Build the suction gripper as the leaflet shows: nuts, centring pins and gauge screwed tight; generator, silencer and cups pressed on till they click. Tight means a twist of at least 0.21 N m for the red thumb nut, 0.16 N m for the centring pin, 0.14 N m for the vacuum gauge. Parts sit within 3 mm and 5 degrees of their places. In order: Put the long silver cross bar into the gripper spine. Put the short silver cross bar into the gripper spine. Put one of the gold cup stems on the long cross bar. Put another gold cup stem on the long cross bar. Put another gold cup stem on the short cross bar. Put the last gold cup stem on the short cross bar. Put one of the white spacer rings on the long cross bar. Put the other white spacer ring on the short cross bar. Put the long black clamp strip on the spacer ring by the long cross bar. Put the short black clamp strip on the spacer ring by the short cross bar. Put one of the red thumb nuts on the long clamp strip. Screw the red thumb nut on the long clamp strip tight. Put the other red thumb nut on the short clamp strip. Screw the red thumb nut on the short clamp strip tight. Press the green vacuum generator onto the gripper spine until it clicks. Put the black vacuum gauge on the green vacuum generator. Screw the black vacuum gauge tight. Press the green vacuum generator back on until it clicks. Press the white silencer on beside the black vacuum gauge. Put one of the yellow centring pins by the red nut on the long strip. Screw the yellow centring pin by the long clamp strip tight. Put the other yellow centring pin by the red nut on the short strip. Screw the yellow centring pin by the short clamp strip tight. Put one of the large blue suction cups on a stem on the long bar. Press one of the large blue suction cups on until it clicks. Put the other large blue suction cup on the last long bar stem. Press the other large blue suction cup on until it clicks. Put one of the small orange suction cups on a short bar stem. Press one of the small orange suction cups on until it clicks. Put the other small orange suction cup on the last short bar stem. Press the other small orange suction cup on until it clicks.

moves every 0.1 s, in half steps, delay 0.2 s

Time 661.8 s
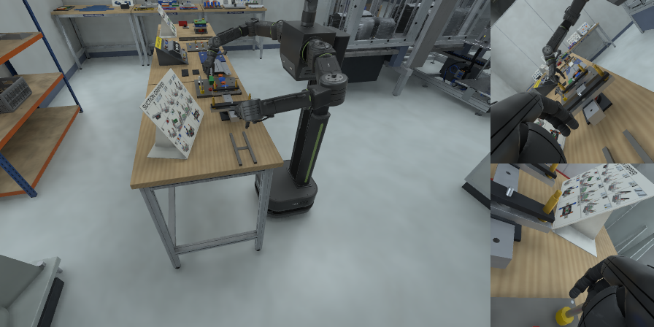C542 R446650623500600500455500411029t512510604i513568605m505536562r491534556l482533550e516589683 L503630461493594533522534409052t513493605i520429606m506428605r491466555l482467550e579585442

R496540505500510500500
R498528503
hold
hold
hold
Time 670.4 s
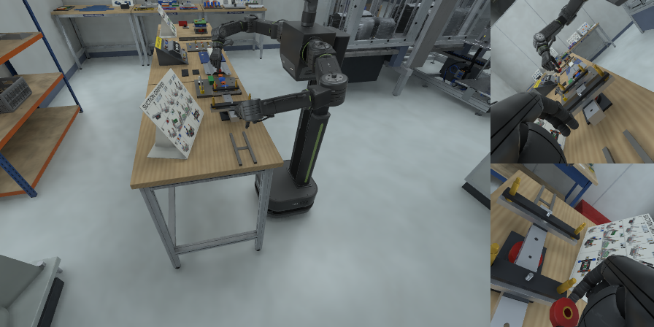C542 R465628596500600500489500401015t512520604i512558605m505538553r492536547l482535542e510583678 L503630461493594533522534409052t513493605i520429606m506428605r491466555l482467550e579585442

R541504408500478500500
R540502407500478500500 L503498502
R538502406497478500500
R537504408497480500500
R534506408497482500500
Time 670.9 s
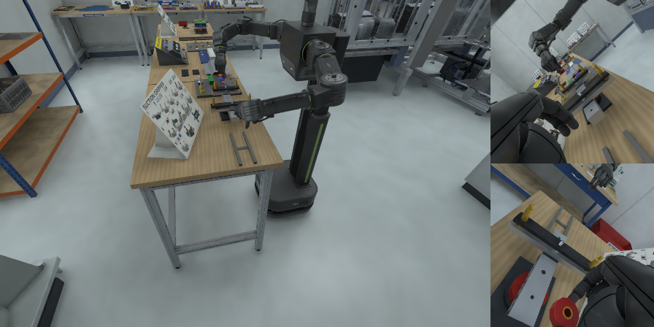C542 R473629576500600501507501400015t512520604i512558605m505538553r492536547l482535542e499584667 L503630461493594533522534409052t513493605i520429606m506428605r491466555l482467550e579585442

R532506407500484500500
R532504404498486499500
R533506400498488499500e460502410
R534508395498490499500
R532514397498490499500
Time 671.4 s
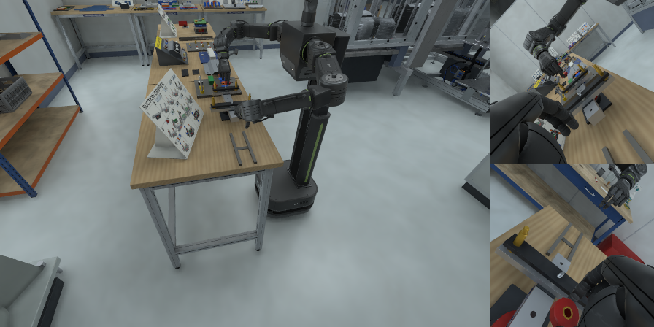C542 R480631555501600500519500402015t512520604i512558605m505538553r492536547l482535542e490586650 L503630461493594533522534409052t513493605i520429606m506428605r491466555l482467550e579585442

R526520405
R519530432496496499500
R512538461
R508540486
R505538496
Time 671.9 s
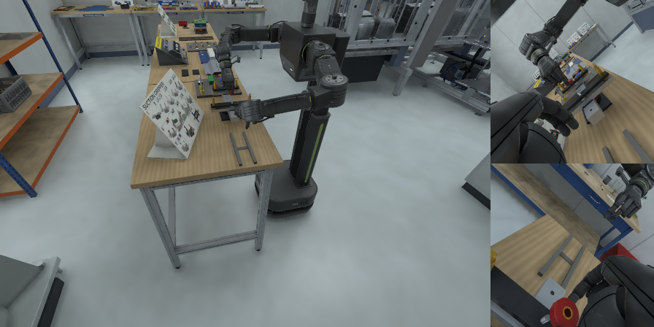C542 R485636536502600500523499403015t512520604i512558605m505538553r492536547l482535542e485589633 L503631461493594533522534409052t513493605i520429606m506428605r491466555l482467550e579586442

R502526501
R502514501
hold
hold
hold
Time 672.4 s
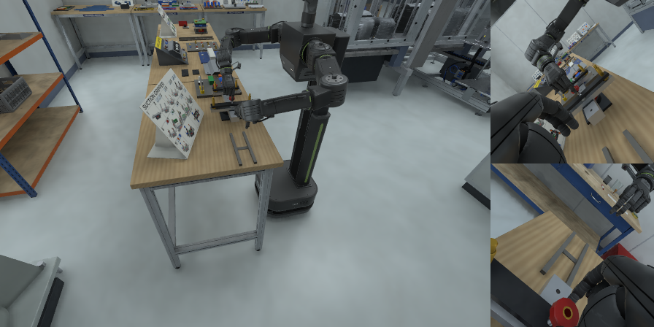C542 R485641536502600499523499403015t512520604i512558605m505538553r492536547l482535542e485592632 L503630461493594533522534409052t513493605i520429606m506428605r491466555l482467550e579586442

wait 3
R502498504
hold
hold
R501498506
R501500506
hold
hold
R500502503
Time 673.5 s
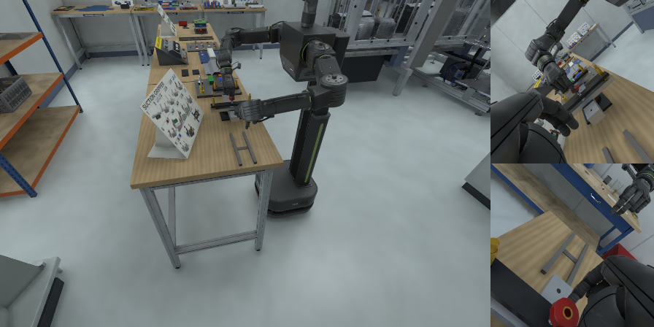C542 R485642536502600499523498403015t512520604i512558605m505538553r492536547l482535542e485592632 L503630461493594533522534409052t513493605i520429606m506428605r491466555l482467550e579586442

hold
R502502504
R502502504
Re500496497
R500502503
R502502501
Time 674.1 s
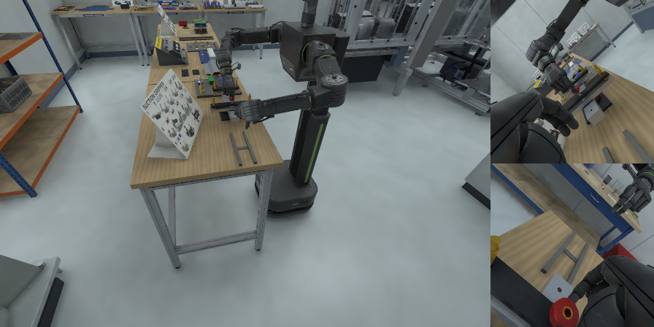C542 R485642536502600499523498403015t512520604i512558605m505538553r492536547l482535542e485592632 L503630461493594533522534409052t513493605i520429606m506428605r491466555l482467550e579586442

hold
R503502502
R502502504
R502504504
hold
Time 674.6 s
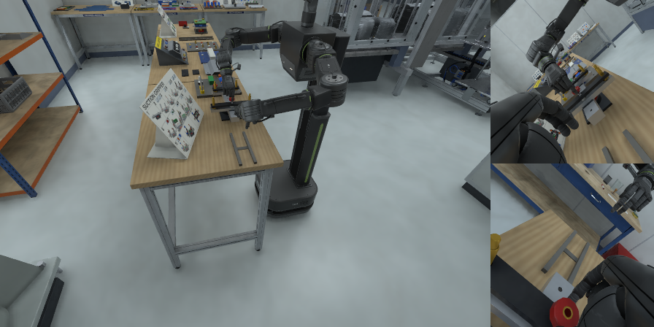C542 R485643536502600499523498403015t512520604i512558605m505538553r492536547l482535542e485592632 L503630461493594533522534409052t513493605i520429606m506428605r491466555l482467550e579585442

R500498503
hold
hold
hold
hold
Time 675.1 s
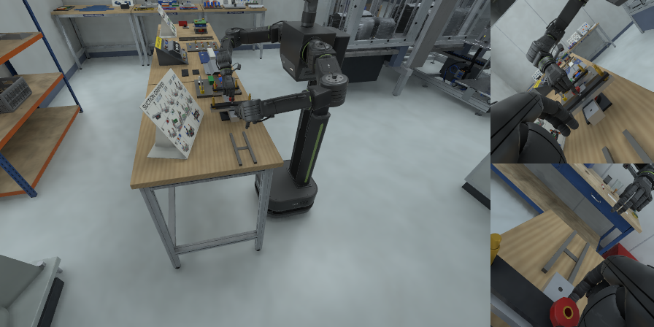C542 R485643536502600499523498403015t512520604i512559605m505538553r492536547l482535542e485592632 L503630461493594533522534409052t513493605i520429606m506428605r491466555l482467550e579585442

hold
R503500502
hold
hold
R502502501
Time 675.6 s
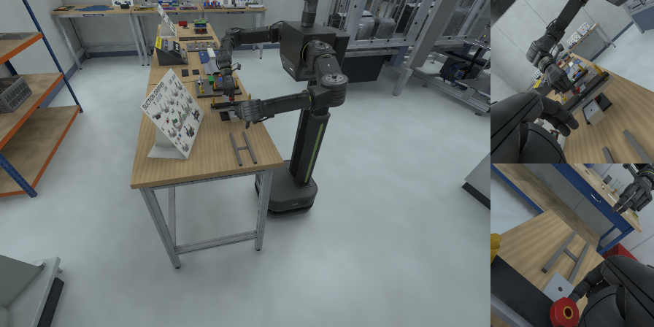C542 R485643536502600499523498403015t512520604i512559605m505538553r492536547l482535542e485592632 L503630461492594533522534409052t513493605i520429606m506428605r491466555l482467550e579585442

hold
R502500501
hold
R503498502
R503500502
hold
R500502503
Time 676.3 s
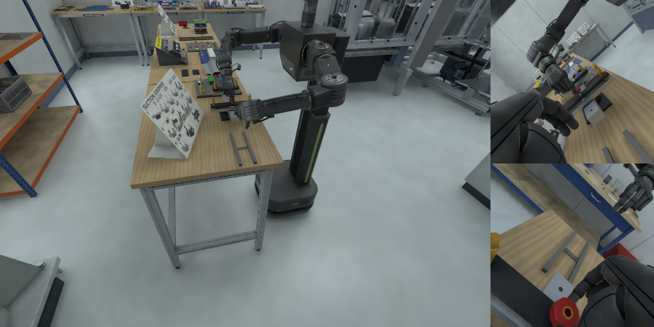C542 R485643536502600499523498403015t512520604i512559605m505538553r492536547l482535542e485592632 L503630461493594533522534409052t513493605i520429606m506428605r491466555l482467550e579585442

R500502503
hold
hold
R503500502
hold
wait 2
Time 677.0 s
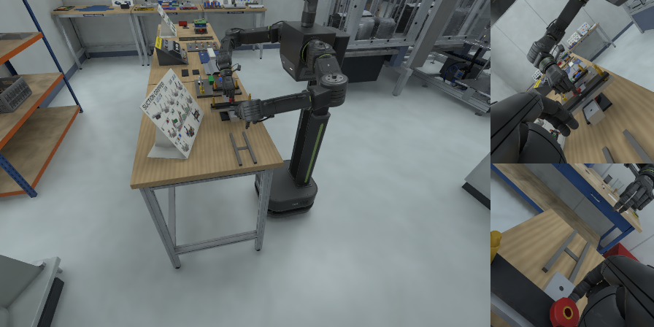C542 R485644536502600499523498403015t512520604i512559605m505538553r492536547l482535542e485593632 L503630461493594533522534409052t513493605i520429606m506428605r491466555l482467550e579585442

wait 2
R500500503
R500502503
hold
R503502502
R502502504
hold
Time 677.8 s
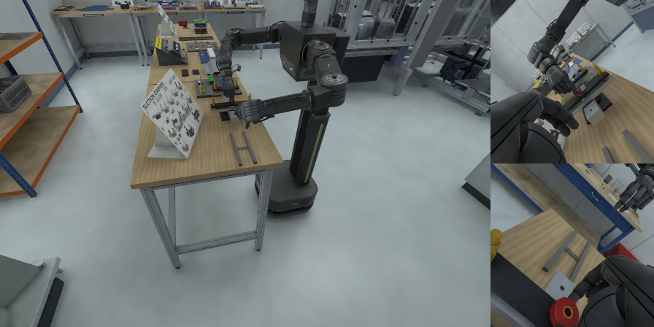C542 R485644536502600499523498403015t512520604i512559605m505538553r492536547l482535542e485593632 L503630461492594533522534409052t513493605i520429606m506428605r491466555l482467550e579585442

R502504504
R503502502
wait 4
R502500504
hold
hold
Rt501507499i501493499m500500501r500500501
Rt500498500i500502500m500500502l500500501
Rt499495500i501505500r500499502l500499502
Rt494496500i505503500m500500502r500499502
R502500501t488500500i511499500m500500502
Rt484506500i515494500r500500502l501500501
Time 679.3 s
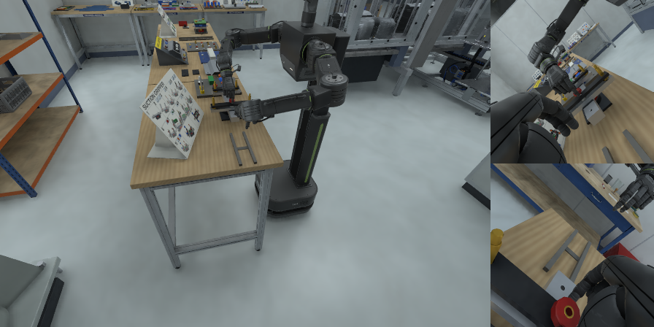C542 R485645536502600499523499403019t511518604i513562605m505538554r492535548l482534544e486593632 L503630461493594533522534409052t513493605i520429606m506428605r491466555l482467550e579585442

Rt487508499i513492500m500500502l501500501
Rt495510499i506492499
Rt504511500i498490499r500500501l500500501
Rt508511500i493489497
Rt510507501i494491498
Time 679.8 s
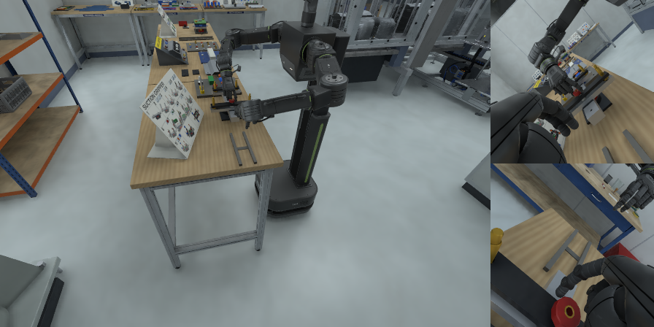C542 R485645536502600499523499403008t495525604i529554605m505537557r492535551l482534545e485593632 L503630461493594533522534409052t513493605i520429606m506428605r491466555l482467550e579585442

Ri494493498m500500501l500500501
Rt510505500i494493498r500500501
Rt510505499i493493497
Rt511505498i493493497
Rt511506498i492493497
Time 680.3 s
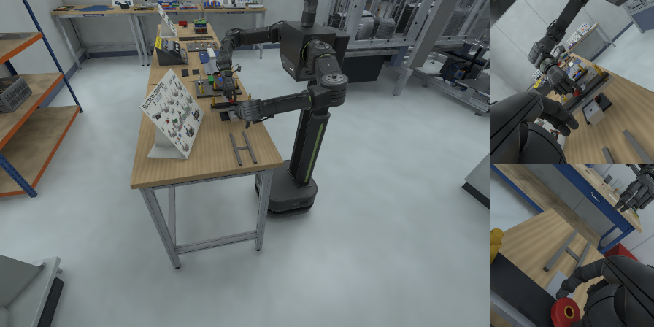C542 R485645536502600499523498403007t499526605i525555605m505537558r492535552l482534547e485593632 L503630461493594533522534409052t513493605i520429606m506428605r491466555l482467550e579585442

Rt511507498i493492497
Rt510508498i493491498
Rt509509497
Rt504499500i496501500
Rt502496500i499503500
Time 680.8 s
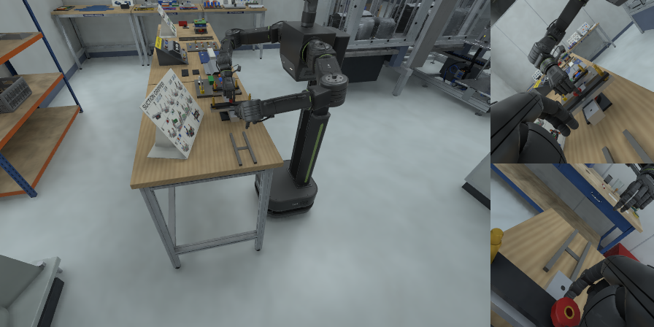C542 R485645536502600499523498403014t509521605i515559605m505537558r492535552l482534547e485593632 L503630461493594533522534409052t513493605i520429606m506428605r491466555l482467550e579585442

Rt500495500i499505500
Rt497496500i503503500
Rt491500500i509500500
Rt485505500i514495500
Rt485508499i514492499
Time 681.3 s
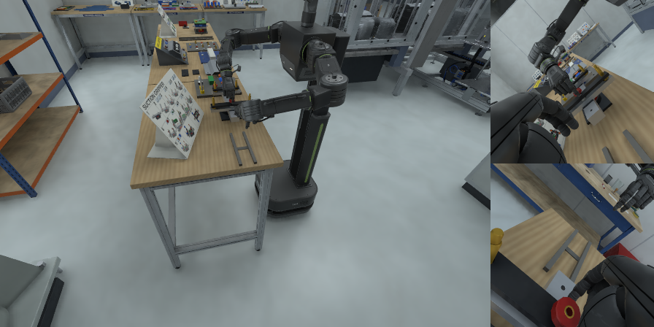C542 R485645536502600499523498403021t510516605i514563605m505537558r492535552l482534547e486593632 L503630461492594533522534409052t513493605i520429606m506428605r491466555l482467550e579585442

Rt491509499i508492499
Rt501510500i501491499
Rt507511500i495490498
Rt509511500i493489498
Rt509506500i494492498
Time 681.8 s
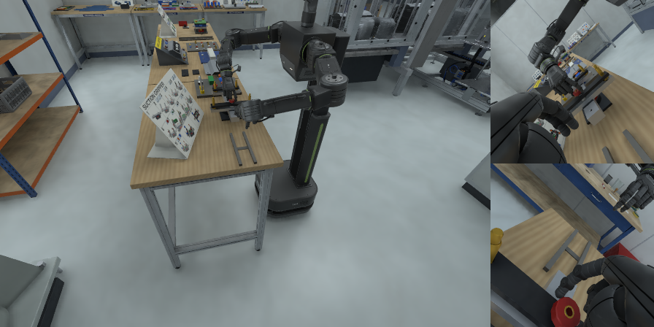C542 R485645536502600499523498403006t496526604i528554605m505537558r492535552l482534547e485593632 L503630461493594533522534409052t513493605i520429606m506428605r491466555l482467550e579585442

Rt509505500
Rt510505499i494493497
Rt511505499i493493497
Rt512506499i492494497
Rt512507498i492493497
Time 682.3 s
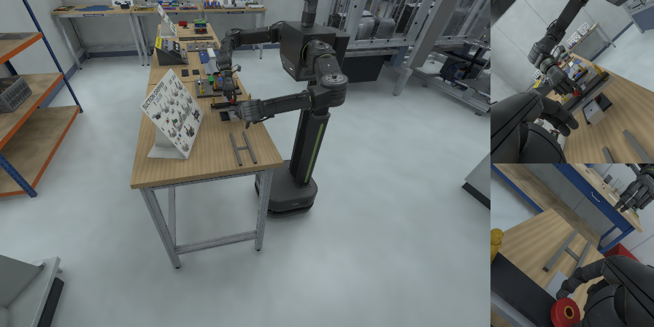C542 R485645536502600499523498403008t499526604i525555605m505537558r492535552l482534547e486593632 L503630461493594533522534409052t513493605i520429606m506428605r491466555l482467550e579585442

Rt512508498i493492497
Rt511509497i495491497
Ri497490498
Rt503498500i497502500
Rt502495500i499504500
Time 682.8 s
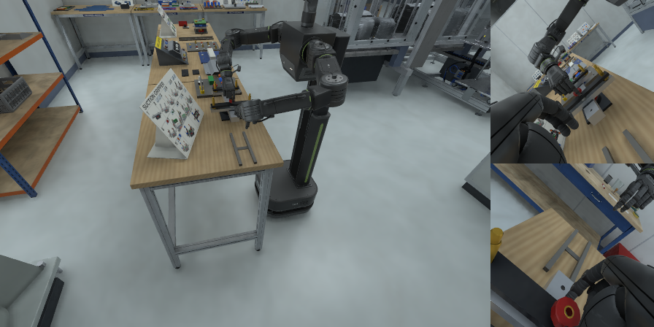C542 R485645536502600499523498403014t509521604i514559605m505537558r492535552l482534547e485593632 L503630461493594533522534409052t513493605i520429606m506428605r491466555l482467550e579585442

Rt500495500i501504500
Rt494498500i506502500
Rt487503500i512497500
Rt484507500i515493500
Rt489509499i511492499
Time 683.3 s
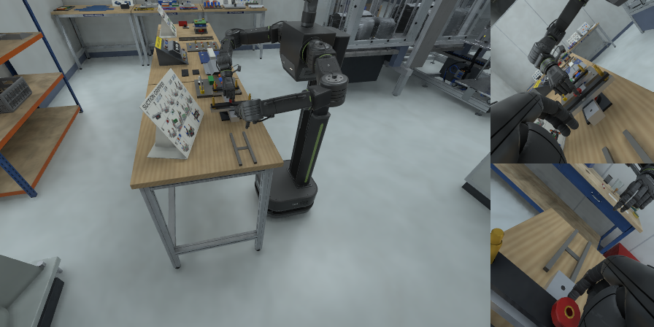C542 R485645536502600499523498403021t508516605i516563605m505537558r492535552l482534547e485593632 L503630461492594533522534409052t513493605i520429606m506428605r491466555l482467550e579585442

Rt497509499i504491499
Rt505511500i497490498
Rt509511500i494489498
Rt509506501i494492499
Rt509505500i494493498
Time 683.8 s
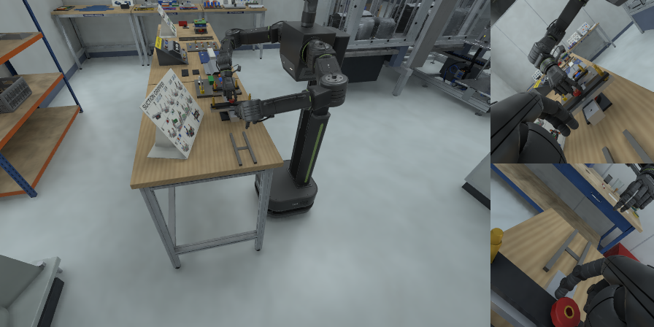C542 R485645536502600499523498403005t497527604i528553604m505537558r492535552l482534547e485593632 L503630461493594533522534409052t513493605i520429606m506428605r491466555l482467550e579585442

Rt510505500i494493498
Rt510505499i493494497
Rt511506499i493493497
Rt511506498i492493497
Rt512508498i493492497
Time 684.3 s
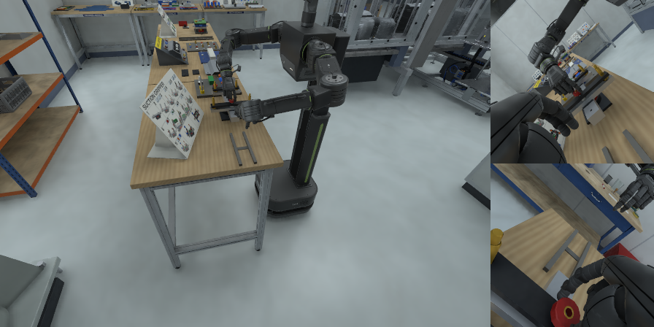C542 R485645536502600499523498403009t500524605i523555605m505537558r492535552l482534547e486593632 L503630461492594533522534409052t513493605i520429606m506428605r491466555l482467550e579585442

Rt511509497i493491497
Rt510510497
Rt504499500i497501500
Rt502497500i499504500
Rt500496500i500505500
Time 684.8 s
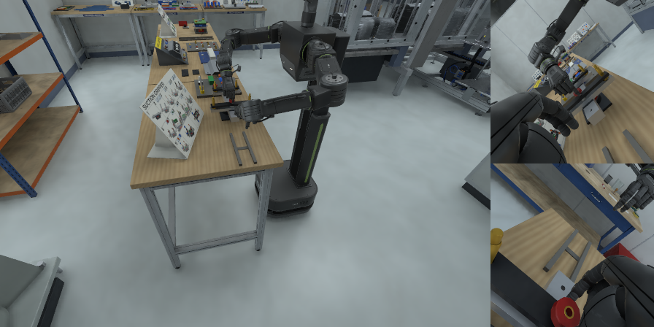C542 R485645536502600499523498403015t511520605i513559605m505537558r492535552l482534547e485593632 L503630461493594533522534409052t513493605i520429606m506428605r491466555l482467550e579585442

Rt496498500i504503500
Rt489501500i510499500
Rt485505500i515494500
Rt486508499i514492500
Rt493509499i507492499
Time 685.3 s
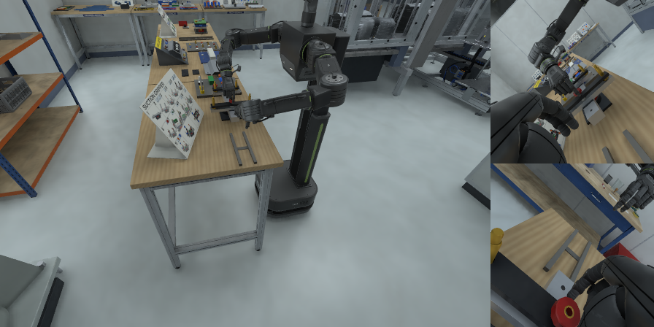C542 R485645536502600499523498403020t504517605i519563605m505537558r492535552l482534547e485593632 L503630461492594533522534409052t513493605i520429606m506428605r491466555l482467550e579585442

Rt502511500i499491499
Rt508511500i494489498
Rt510507500i493491498
hold
Rt509505500i494493498
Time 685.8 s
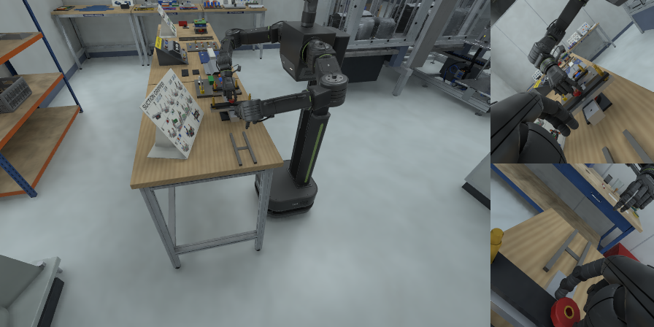C542 R485645536502600499523498403005t496528604i528553605m505537558r492535552l482534547e485593632 L503630461493594533522534409052t513493605i520429606m506428605r491466555l482467550e579585442

Rt510505499i494493497
Rt510506499i493494497
Rt512506498i493493497
Rt512507498i493493497
Rt511508498i493492498
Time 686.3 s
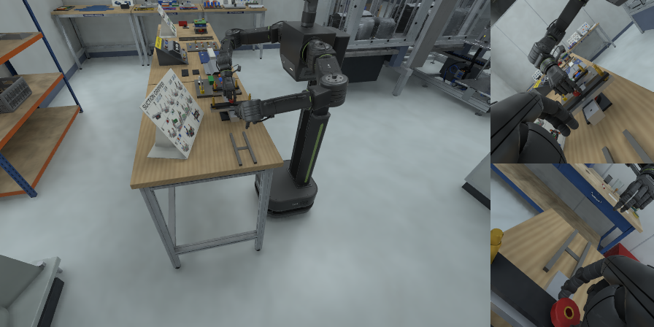C542 R485645536502600499523498403010t501524604i522556605m505537558r492535552l482534547e485593632 L503630461493594533522534409052t513493605i520429606m506428605r491466555l482467550e579585442

Rt510509498
Rt505499500i496500500
Rt502497500i498502500
Rt501495500i499504500
Rt499497500i502503500
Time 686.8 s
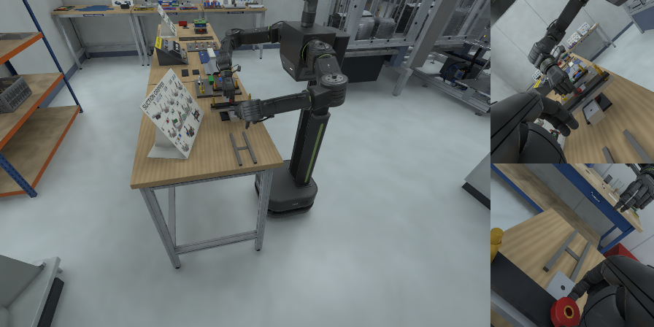C542 R485645536502600499523498403016t511520605i513560605m505537558r492535552l482534547e486593632 L503630461493594533522534409052t513493605i520429606m506428605r491466555l482467550e579585442

Rt493499500i508501500
Rt486504500i513497500
Rt484508499i515493499
Rt490509499i510492499
Rt498510499i502491499
